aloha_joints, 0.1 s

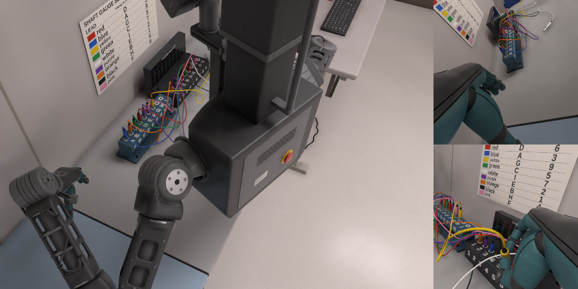R joints 37 68 -35 77 134 -73 -54, 527 -393 170, -11 53 -84, 63 69 36, 2, tips 18 34 107, 19 58 108, 6 45 63, -10 43 56. L joints -34 42 65 140 101 -101 -33, 254 396 228, -1 0 -100, -64 77 0, 96, tips 15 12 123, 21 -106 124, 4 -106 125, -13 -107 122. Torso joints 382. Base. Camera -414 559 1148, 45 -47 -76, -70 -71 3
[-0.601, 0.728, 1.142, 2.450, 1.761, -1.759, -0.572, 1.00, 0.015, 0.012, 0.123, 0.021, -0.106, 0.124, 0.004, -0.106, 0.125, -0.013, -0.107, 0.122, 0.649, 1.192, -0.615, 1.336, 2.340, -1.281, -0.948, 0.02, 0.018, 0.034, 0.107, 0.019, 0.058, 0.108, 0.006, 0.045, 0.063, -0.010, 0.043, 0.056, 0.382, 0.000, 0.000, 0.000]

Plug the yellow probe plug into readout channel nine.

[-0.601, 0.729, 1.142, 2.450, 1.761, -1.759, -0.572, 1.00, 0.015, 0.012, 0.123, 0.021, -0.106, 0.124, 0.004, -0.106, 0.125, -0.013, -0.107, 0.122, 0.779, 1.120, -0.663, 1.180, 2.229, -1.332, -0.797, 0.00, 0.019, 0.043, 0.102, 0.021, 0.048, 0.103, 0.006, 0.045, 0.063, -0.010, 0.042, 0.056, 0.382, 0.000, 0.000, 0.000]
